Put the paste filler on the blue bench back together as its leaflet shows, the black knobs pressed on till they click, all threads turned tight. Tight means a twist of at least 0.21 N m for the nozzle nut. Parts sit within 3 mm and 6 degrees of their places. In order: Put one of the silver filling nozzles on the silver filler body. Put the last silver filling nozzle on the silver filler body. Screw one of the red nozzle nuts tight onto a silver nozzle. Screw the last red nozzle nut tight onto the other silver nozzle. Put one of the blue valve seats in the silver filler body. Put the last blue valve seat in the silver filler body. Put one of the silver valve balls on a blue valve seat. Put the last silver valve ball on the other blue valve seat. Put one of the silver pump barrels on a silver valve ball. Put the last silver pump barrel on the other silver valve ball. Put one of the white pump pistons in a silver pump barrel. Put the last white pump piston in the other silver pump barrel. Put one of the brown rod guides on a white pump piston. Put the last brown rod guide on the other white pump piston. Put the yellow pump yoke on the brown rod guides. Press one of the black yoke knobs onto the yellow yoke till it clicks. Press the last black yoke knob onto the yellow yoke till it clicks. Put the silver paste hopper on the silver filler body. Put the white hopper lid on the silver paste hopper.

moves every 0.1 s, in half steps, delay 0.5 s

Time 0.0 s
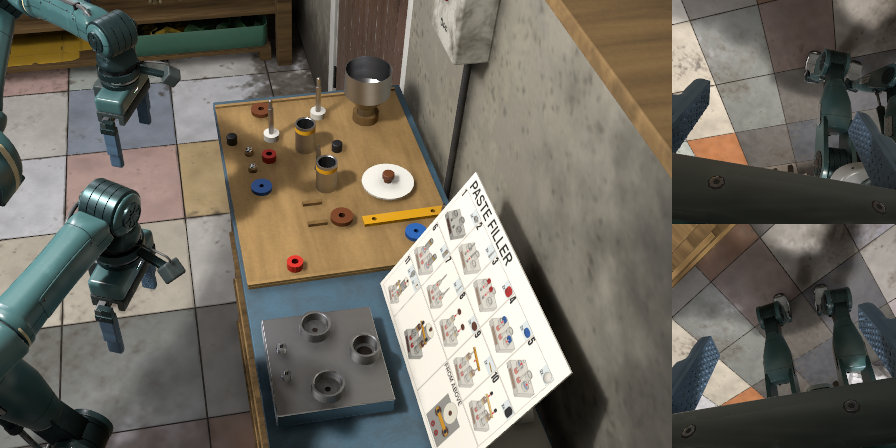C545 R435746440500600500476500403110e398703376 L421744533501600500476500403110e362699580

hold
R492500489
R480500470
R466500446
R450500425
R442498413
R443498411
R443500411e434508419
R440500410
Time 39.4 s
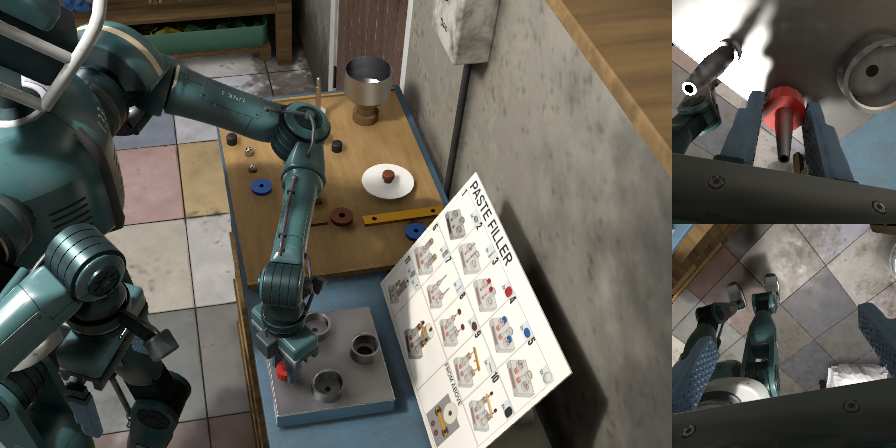C545 R443715388500600500470500405110e389689344 L489796450500600500566500425031e493730525

L498506501501592502500
L498506501501596502500
L498504501501596502500
L498504501502596503500
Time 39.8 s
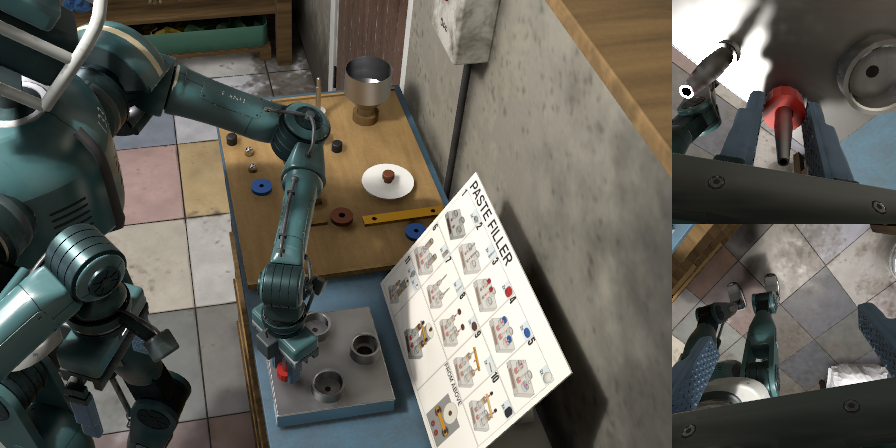C545 R443715388500600500470500405110e389689344 L489796450501600500561500421031e494730525

L498502501502596503500
L500502500501596502500
L500504500501596502500
L500504500501594502500
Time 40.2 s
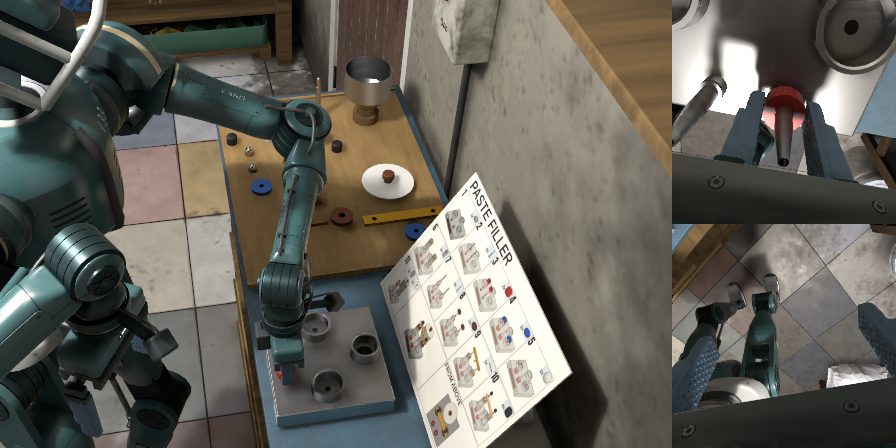C545 R443715388500600500470500405110e389689344 L489796450501600499500499400031e494727524

L500502500501594502500
L500502500501596502500
L500502500501596502500
L500502500501596502500
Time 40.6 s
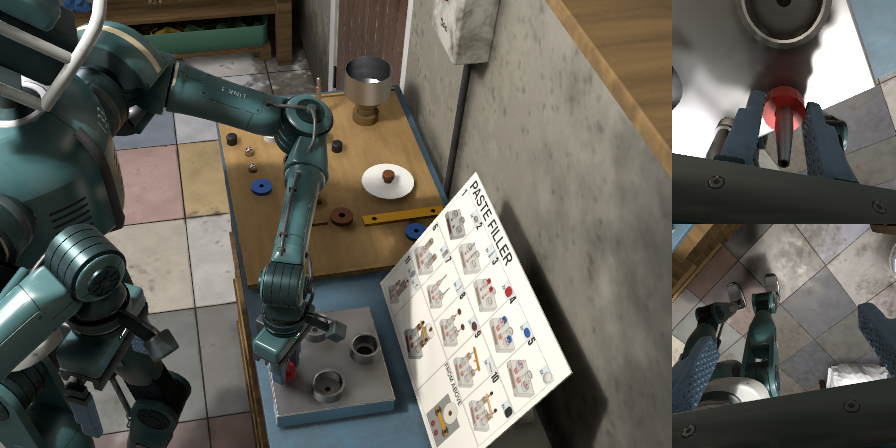C545 R443715388500600500470500405110e389689344 L489796450500600499435500424031e495725524

L500502500501596502500
L498502501501594502500
L498502501501594502500
L498502501501596502500
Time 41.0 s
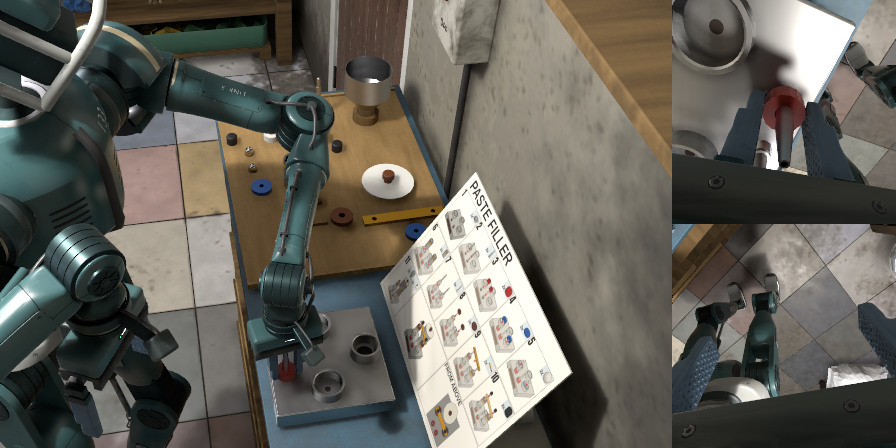C545 R443715388500600500470500405110e389689344 L489796450500600500401500484031e496723523

L498502501501596502500
L498504501502596503500
L498502501502596503500
L498502501501594502500
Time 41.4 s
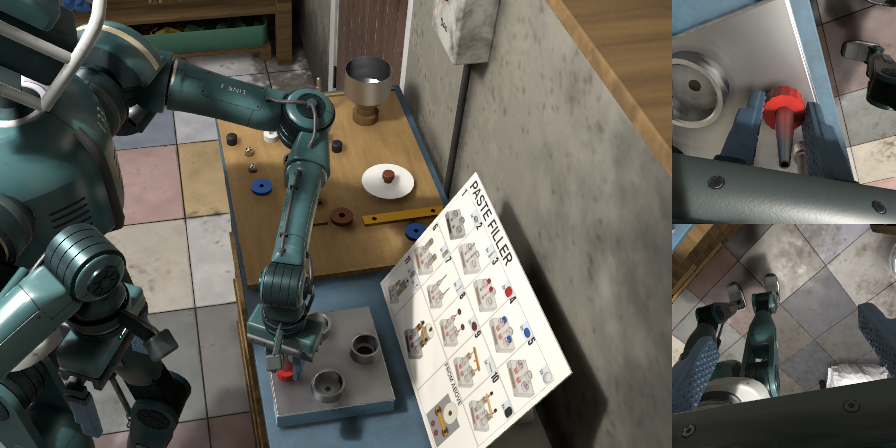C545 R443715388500600500470500405110e389689344 L489796450500600499414501551031e496721523

L498502501501594502500
L498502501503596500500
L498502501503596500500
L498502501503596500500
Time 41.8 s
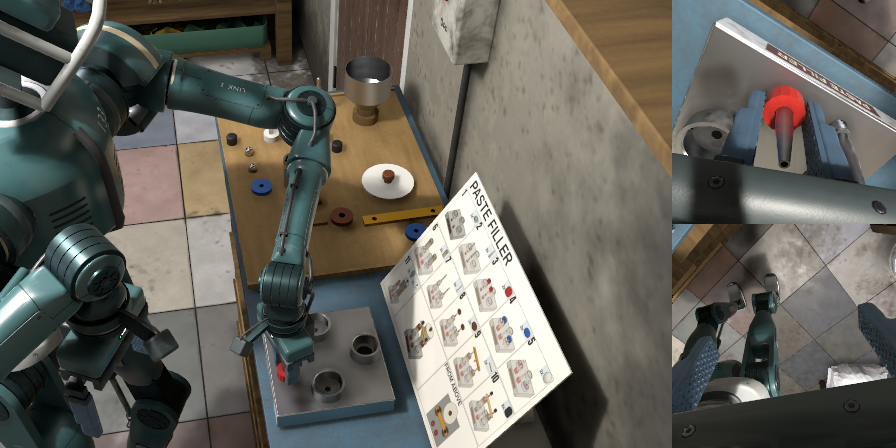C545 R443715388500600500470500405110e389689344 L489796450500600499468501595031e496720522

L498502501501596502500
L500502503501596502500
L501502502503596500500
L501502502503586500500
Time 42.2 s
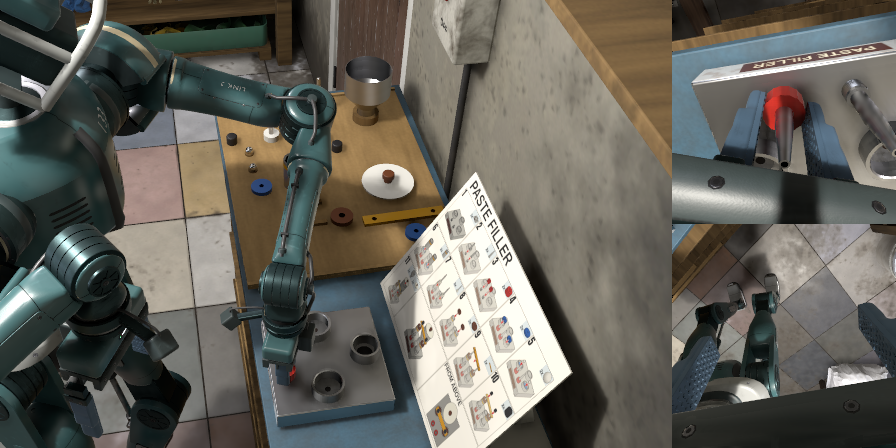C545 R443715388500600500470500405110e389689344 L489796450500600499537500593031e497718522

L501502502501552502500
hold
hold
L501502502500492500510
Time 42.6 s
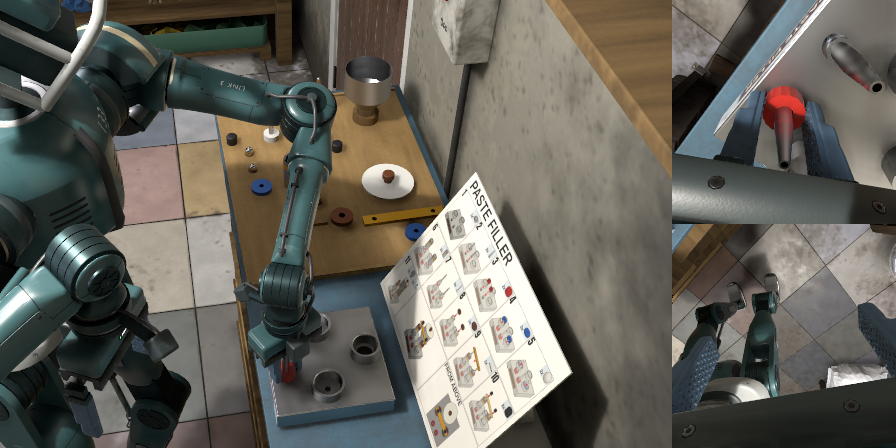C545 R443715388500600500470500405110e389689344 L489796450500600500589500546031e497717521

L501502502500456500508
L500500500500416500500e500504503
L499500498500396500500
L499500498499392498500
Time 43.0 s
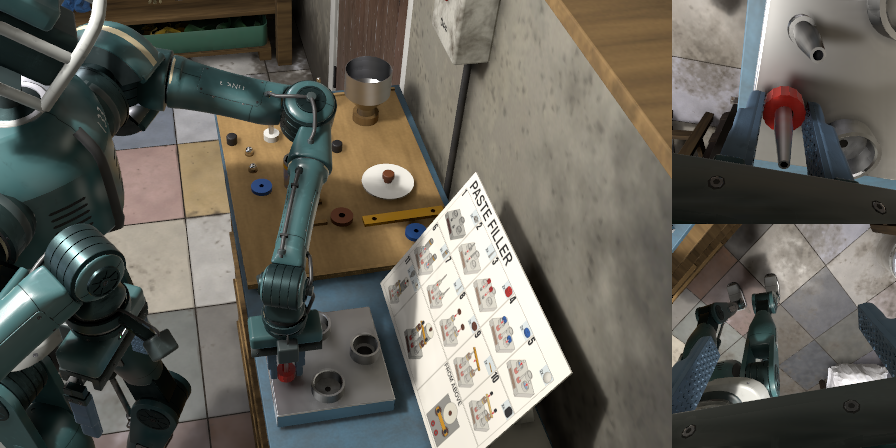C545 R443715388500600500470500405110e389689344 L489796450500600500599500516031e497716521

L500500500499392498500
L501500502500392497500e498508501
L500500500500392500500
L499500498500394500500
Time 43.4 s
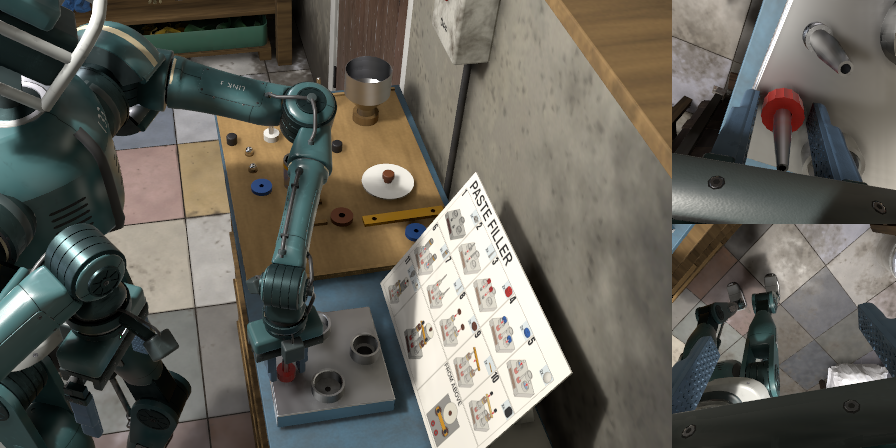C545 R443715388500600500470500405110e389689344 L489797450500600500584500554039e497718521

L500500500500394500500
L500500500500392497500
L500500500500392497500e498510504
L499500498499392498500
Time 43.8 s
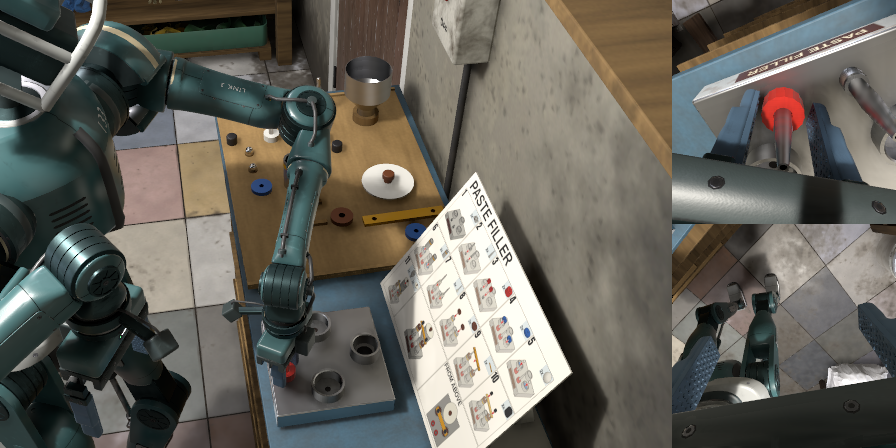C545 R443715388500600500470500405110e389689344 L489797450500600500520500598039e496720522

L500500500499392498500
L500500500500394500500
L500500500500394500500e497512502
L500500500499392498500
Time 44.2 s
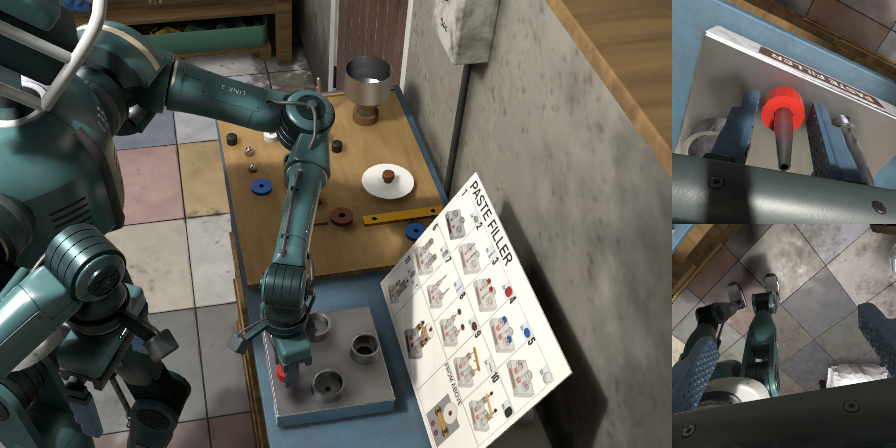C545 R443715388500600500470500405110e389689344 L489796450500600500444500583039e495724523

L500500500500392497500
L500502500500392500500
L500500500500392500500
L500500500499392498500e494516502
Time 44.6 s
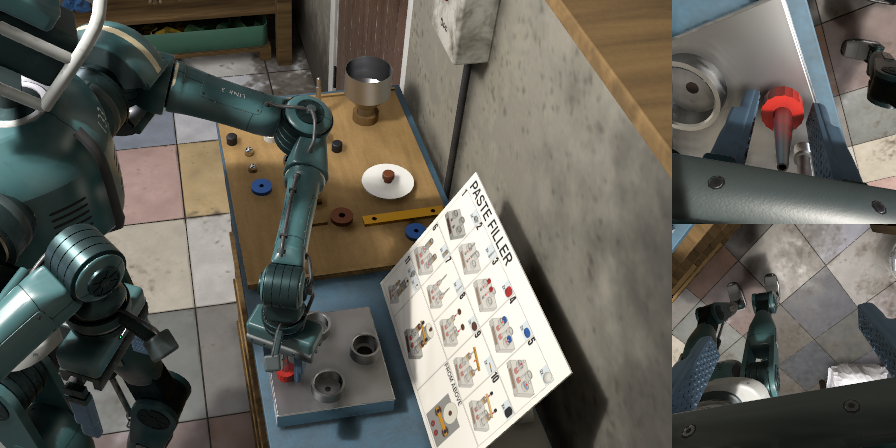C545 R443715388500600500470500405110e389689344 L489796450500600500402500519039e495727524

L500500500500394497500
L500500500499394498500
L500500500499392498500
L500502500499392498500e491522501
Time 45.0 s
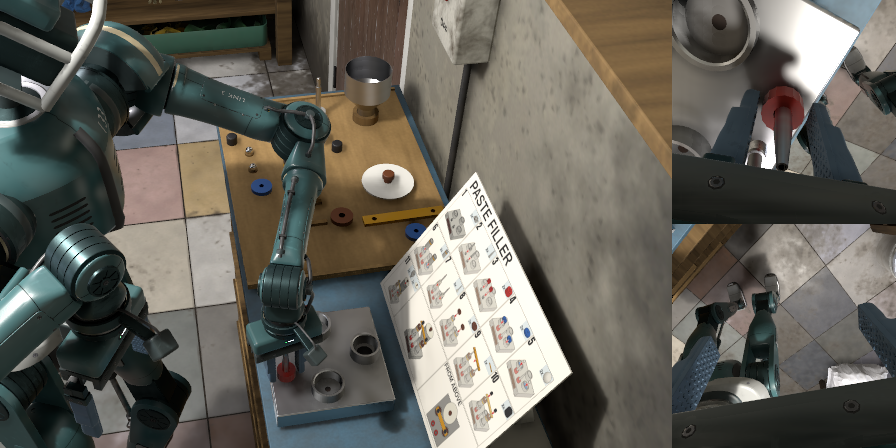C545 R443715388500600500470500405110e389689344 L489797450500600500418500443039e493732525

L499502498500394500500
L499500498500400500461
L498500501500438500500
L500500500499486498500
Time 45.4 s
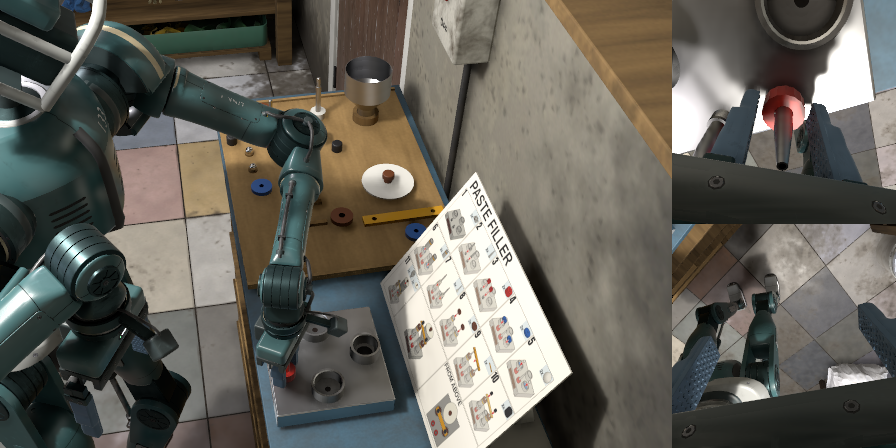C545 R443715388500600500470500405110e389689344 L489796450500600500483500402039e491736526

L500500500500542500500
L500500500500586500500e512474499
L500500500500606500500
L500500500501608502500
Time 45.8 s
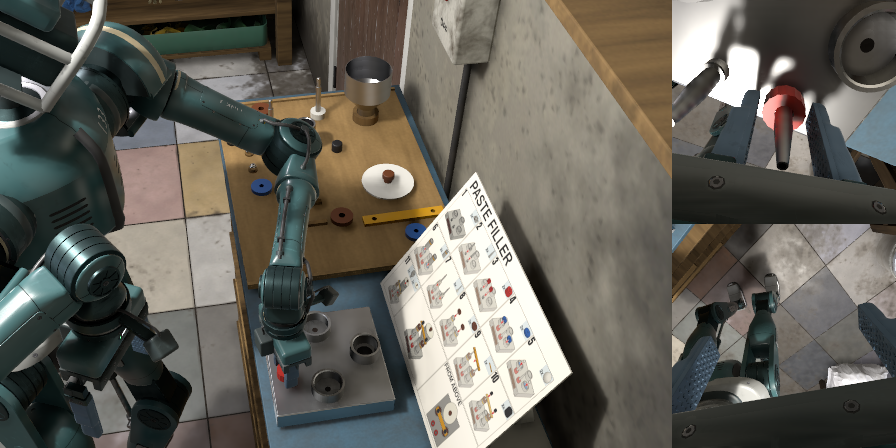C545 R443715388500600500470500405110e389689344 L489797450500600500553500415031e489740525

L500500500501608502500
L500500500501608502500
L500500500501608502500e510474497
L502500499501608502500
